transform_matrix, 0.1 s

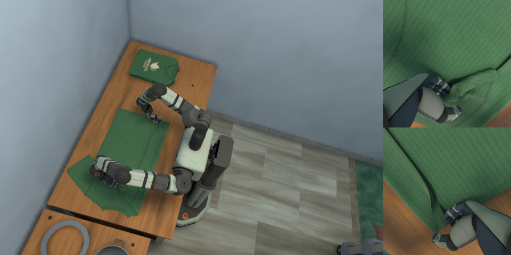R 318 -268 54, -94 0 -34, 34 0 -94, 39, tips 13 13 104, 17 65 105, 4 64 105, -11 62 102. L 418 222 54, -91 0 -42, -42 -1 91, 39, tips 13 -13 104, 17 -65 105, 4 -65 106, -11 -62 103. Base. Camera 132 636 1693, -2 -49 -87, -96 -24 16
right matrix: -0.003 0.338 -0.941 0.318 1.000 0.000 -0.003 -0.268 -0.001 -0.941 -0.338 0.054; gripper: 0.039; thumb: 0.013 0.013 0.104; index: 0.017 0.065 0.105; middle: 0.004 0.064 0.105; ring: -0.011 0.062 0.102
left matrix: -0.001 -0.419 -0.908 0.418 -1.000 -0.009 0.005 0.222 -0.010 0.908 -0.419 0.054; gripper: 0.039; thumb: 0.013 -0.013 0.104; index: 0.017 -0.065 0.105; middle: 0.004 -0.065 0.106; ring: -0.011 -0.062 0.103
base: 0.000 0.000 0.000

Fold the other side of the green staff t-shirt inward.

right matrix: -0.003 0.337 -0.941 0.332 1.000 0.000 -0.003 -0.269 -0.001 -0.941 -0.337 0.057; gripper: 0.038; thumb: 0.013 0.013 0.105; index: 0.017 0.064 0.105; ring: -0.011 0.064 0.102
left matrix: -0.001 -0.419 -0.908 0.433 -1.000 -0.009 0.005 0.222 -0.011 0.908 -0.419 0.058; gripper: 0.038; thumb: 0.013 -0.014 0.104; index: 0.018 -0.065 0.105; middle: 0.004 -0.064 0.105; ring: -0.011 -0.065 0.103
